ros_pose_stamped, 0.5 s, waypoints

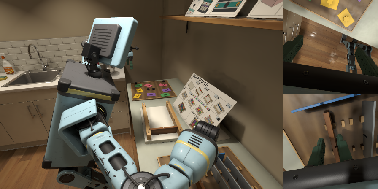R 438 -443 90, 0 1 -100, 98 -18 0, 26. L 397 447 281, 0 0 -100, 0 -100 0, 110. Base. Camera 117 -729 674, 26 83 -49, 94 -33 -4
right_pose: {position: {x: 0.4381, y: -0.4433, z: 0.0897}, orientation: {x: -0.770, y: -0.639, z: -0.002, w: 0.003}}
right_gripper: {position: 0.0259}
left_pose: {position: {x: 0.3965, y: 0.4467, z: 0.2806}, orientation: {x: -1.000, y: 0.000, z: 0.000, w: 0.000}}
left_gripper: {position: 0.1100}
base: {forward: 0.0000, left: 0.0000, turn_left: 0.000}

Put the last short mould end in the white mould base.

right_pose: {position: {x: 0.4382, y: -0.4432, z: 0.0482}, orientation: {x: -0.769, y: -0.639, z: -0.002, w: -0.002}}
left_pose: {position: {x: 0.3965, y: 0.4469, z: 0.2806}, orientation: {x: -1.000, y: 0.000, z: 0.000, w: 0.000}}
base: {forward: 0.0001, left: 0.0000, turn_left: 0.000}
